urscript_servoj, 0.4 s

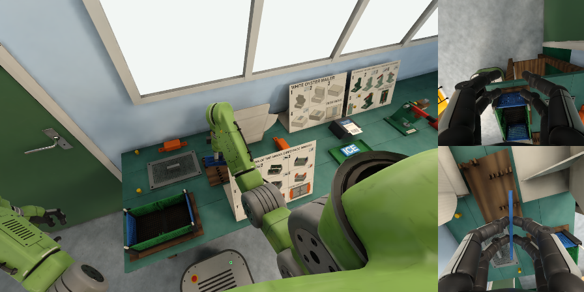R joints -3 -12 69 53 125 141 -37, 510 -177 1016, 1 0 -100, -97 25 -1, 0, tips 19 -7 146, 18 8 146, -18 8 146, -18 -8 146. L joints 38 -14 70 58 118 150 -111, 406 453 1032, 0 0 -100, 98 -19 0, 34, tips 19 25 147, 18 -25 147, -18 -25 147, -18 25 147. Torso joints 838. Base. Head -20 53. Camera 102 -25 1676, 56 -20 -80, -34 -94 0
servoj([-0.0498, -0.2045, 1.1958, 0.9303, 2.1835, 2.4584, -0.6520]) # right
rq_move(255) # right
set_thumb([0.019, -0.007, 0.146]) # right
set_index([0.018, 0.008, 0.146]) # right
set_middle([-0.018, 0.008, 0.146]) # right
set_ring([-0.018, -0.008, 0.146]) # right
servoj([0.6675, -0.2479, 1.2227, 1.0047, 2.0655, 2.6125, -1.9306]) # left
rq_move(186) # left
set_thumb([0.019, 0.025, 0.147]) # left
set_index([0.018, -0.025, 0.147]) # left
set_middle([-0.018, -0.025, 0.147]) # left
set_ring([-0.018, 0.025, 0.147]) # left
set_torso([0.838])
set_base([0.000, 0.000, 0.0000])
set_head([-0.3498, 0.9315])

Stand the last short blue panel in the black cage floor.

servoj([-0.3220, -0.1855, 1.1990, 0.9722, 2.0607, 2.6200, -0.0699]) # right
set_thumb([0.019, 0.016, 0.133]) # right
set_index([0.018, -0.025, 0.125]) # right
set_middle([-0.018, -0.024, 0.125]) # right
set_ring([-0.018, 0.024, 0.125]) # right
servoj([0.6678, -0.2454, 1.2036, 1.0160, 2.0774, 2.5988, -1.9195]) # left
rq_move(185) # left
set_thumb([0.019, 0.026, 0.147]) # left
set_middle([-0.018, -0.025, 0.146]) # left
set_ring([-0.018, 0.026, 0.147]) # left
set_torso([0.842])
